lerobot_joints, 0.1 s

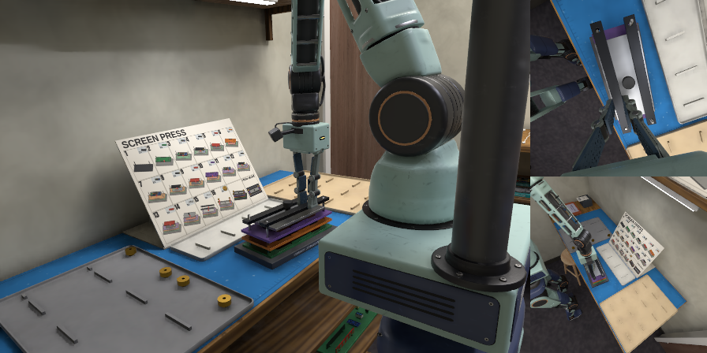R joints 3 23 -31 130 22 33 46, 338 -188 115, 0 0 -100, 99 -14 0, 19. Torso joints 430. Base. Camera -140 562 430, 60 -75 -28, -79 -62 -5
{"j1.pos": 3.5, "j2.pos": 22.9, "j3.pos": -31.4, "j4.pos": 129.6, "j5.pos": 22.4, "j6.pos": 32.7, "j7.pos": 46.1, "grip.pos": 14, "t1.pos": 429.6, "forward.pos": 0.0, "left.pos": 0.0, "turn_left.pos": 0.0}

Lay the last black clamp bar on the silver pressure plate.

{"j1.pos": 4.3, "j2.pos": 23.8, "j3.pos": -30.6, "j4.pos": 129.8, "j5.pos": 23.4, "j6.pos": 31.7, "j7.pos": 45.1, "grip.pos": 0, "t1.pos": 429.6, "forward.pos": 0.0, "left.pos": -0.1, "turn_left.pos": 0.0}
